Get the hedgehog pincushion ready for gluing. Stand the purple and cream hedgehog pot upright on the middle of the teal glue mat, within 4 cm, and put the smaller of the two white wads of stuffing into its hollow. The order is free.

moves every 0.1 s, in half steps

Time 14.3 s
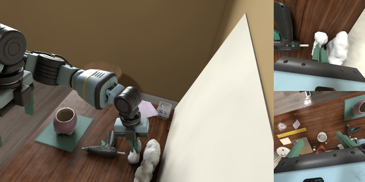C533 R445612374500600501527500596110e404588316 L524676426522597495596477485005e442622460

hold
hold
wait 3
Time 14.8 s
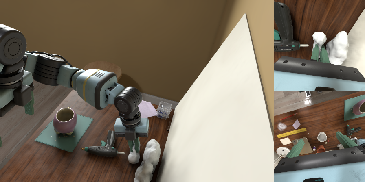C533 R445612374500600501527500596110e404588316 L524676426522597495596477485007e442622460

L496482501
L493460502
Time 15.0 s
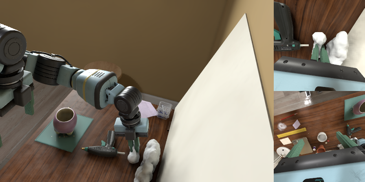C533 R445612374500600501527500596110e404588317 L524675426522597495596477485007e442622461

L488440505
L485432502
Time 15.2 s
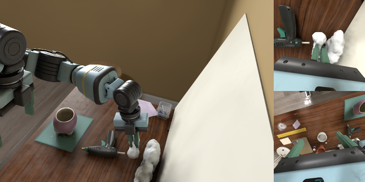C533 R445612374500600501527499596110e404588316 L523669426522597495596477486007e442620465

L489440503
L491456502
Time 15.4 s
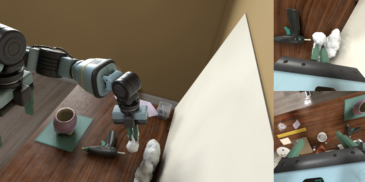C533 R445612374500600501527499596110e404588316 L521662426523597495596477486007e442618467

L494480500
L498494499
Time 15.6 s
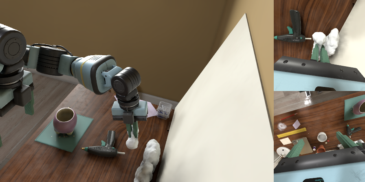C533 R445612374500600501527499596110e404588316 L521659427522597495596477485007e442617468

hold
hold
L478494510499498502500
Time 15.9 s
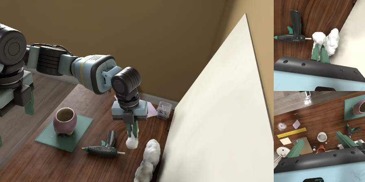C533 R445612374500600501527500596110e404588316 L521659427522597495596477486007e442617468

L453488519501498504500
L428486533502496507500
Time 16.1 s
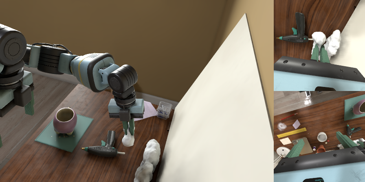C533 R445612374500600501527499596110e404588316 L516658429521598496597479486007e442619474

L412486536501494511500e481512584
L404490542501494511500
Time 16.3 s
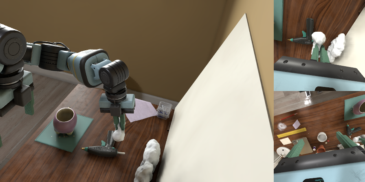C533 R445612374500600501527499596110e404588316 L507656432518598496598482488007e439621483

L401492544501494511500
L401494544500494513500
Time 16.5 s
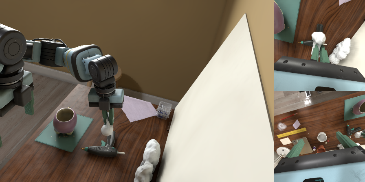C533 R445612374500600501527499596110e404588316 L496655437515599497598485491007e436622492

L402492542500494513500e468498572
L402492542500494513500e466484573
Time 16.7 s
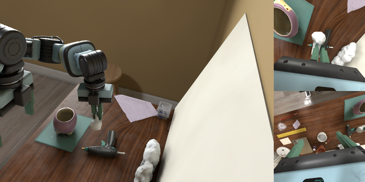C533 R445612374500600501527499596110e404588316 L486654441511599498599488493007e433622500

L401494544500494513500e462486570
L402500542500494513500
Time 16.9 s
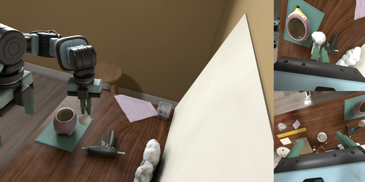C533 R445612374500600501527499596110e404588316 L475653446508600498600492495007e428621507

L407504539500494513500
L424506531501496511500
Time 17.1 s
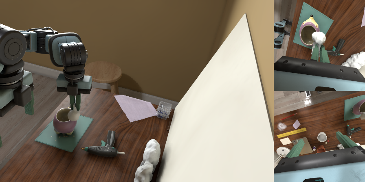C533 R445612374500600501527499596110e404588316 L465654450504600498600496497007e424621514

L443504525502498507500
L467502513501498504500
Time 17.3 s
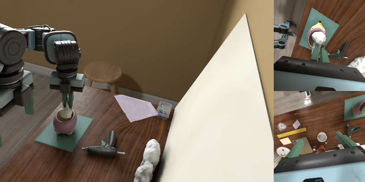C533 R445612374500600501527499596110e404588316 L458654453502600499600498498007e420620518

hold
hold
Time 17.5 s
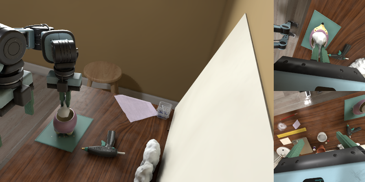C533 R445612374500600501527499596110e404588316 L457654453501600499600499499007e420620518

hold
L496518499
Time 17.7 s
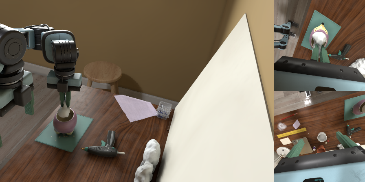C533 R445612374500600501527500596110e404588317 L457654453501600499600499499007e420620518

L492536498
L494546498
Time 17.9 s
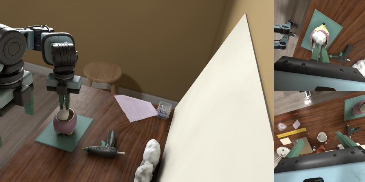C533 R445612374500600501527500596110e404588316 L456658453500600499600499499007e419622519

L500548500
L500550500
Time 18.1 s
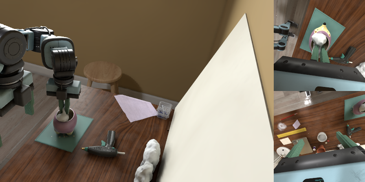C533 R445612374500600501527500596110e404588316 L456663453500600499600500499007e418623519

L499548502
L498538501
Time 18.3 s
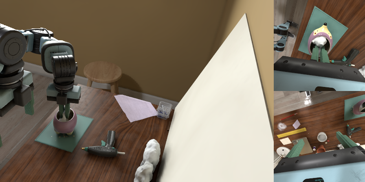C533 R445612374500600501527499596110e404588316 L456669453500600499600500499007e417625520

L498528499
hold
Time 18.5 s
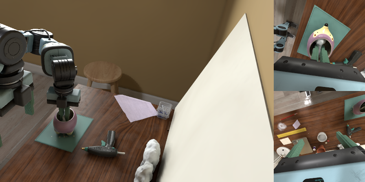C533 R445612374500600501527500596110e404588316 L456672453500600499600500499007e417626520

L500504500
hold
hold
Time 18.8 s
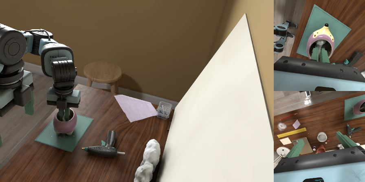C533 R445612374500600501527500596110e404588316 L456672453501600499600499499007e417626520

L500500500500500500524
hold
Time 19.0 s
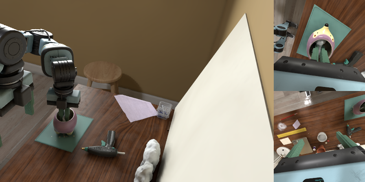C533 R445612374500600501527500596110e404588316 L456672453501600499600499499010e417626520

hold
hold
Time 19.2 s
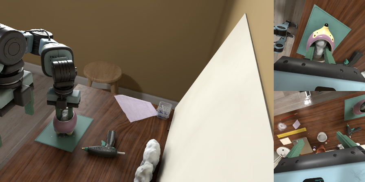C533 R445612374500600501527500596110e404588316 L456672453501600499600499499031e417626520

L500498500
L500490500
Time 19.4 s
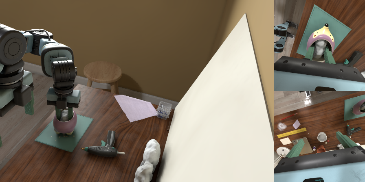C533 R445612374500600501527500596110e404588316 L456672453501600499600499499031e417626520

L501478498
L501464498
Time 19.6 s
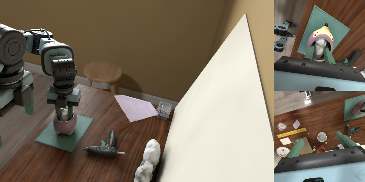C533 R445612374500600501527500596110e404588316 L456670453501600499600499499031e417626520

L500452500e509478498
L500442500
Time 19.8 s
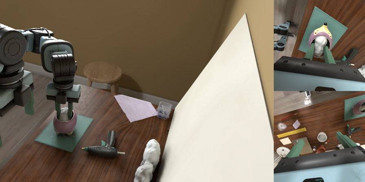C533 R445612374500600501527500596110e404589317 L456665453501600499600499499031e418623520

L498434501500500500524
L498430501
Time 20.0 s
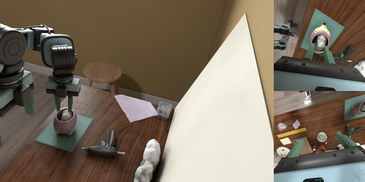C533 R445612374500600501527500596110e404589317 L455658453501600499600499499034e419621519

L498432501502500501540e512468495
L500436500501500502532e511456497
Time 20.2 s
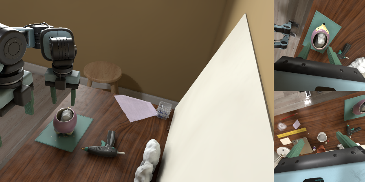C533 R445612374500600501527500596110e404588317 L455650453501600499600499499063e420618519

L501440498499500502537e509452497
L502452501e504458501
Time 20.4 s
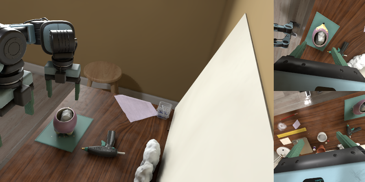C533 R445612374500600501527500596110e404588317 L455643453500600499600500499092e421613518

L502466501e501470502
L500482500e502486499
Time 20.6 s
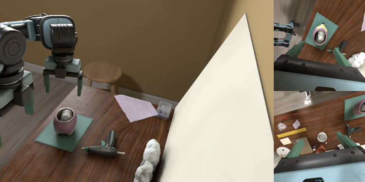C533 R445612374500600501527500596110e404588317 L455640453500600499600500499100e421609519

Le499496502
hold
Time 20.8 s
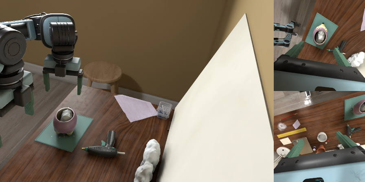C533 R445612374500600501527500596110e404589317 L455639453500600499600500499100e421608518

hold
hold
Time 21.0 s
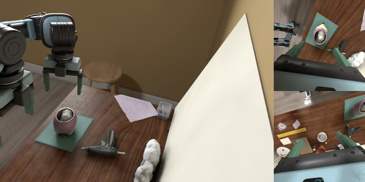C533 R445612374500600501527500596110e404588317 L455639453500600499600500499100e421608519

hold
hold
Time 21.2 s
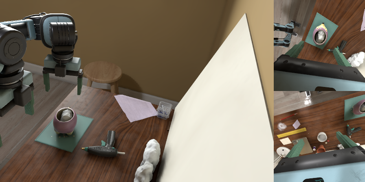C533 R445612374500600501527500596110e404588317 L455639453500600499600500499100e421608519

hold
hold
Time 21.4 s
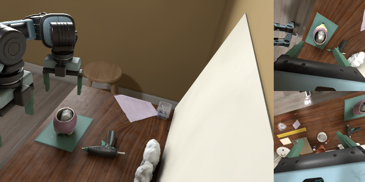C533 R445612374500600501527500596110e404588317 L455639453500600499600500499100e421608519

hold
hold
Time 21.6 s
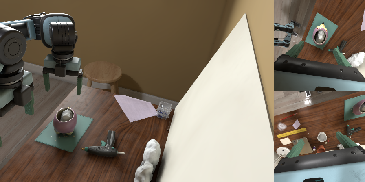C533 R445612374500600501527500596110e404588317 L455639453500600499600500499100e421608519

done
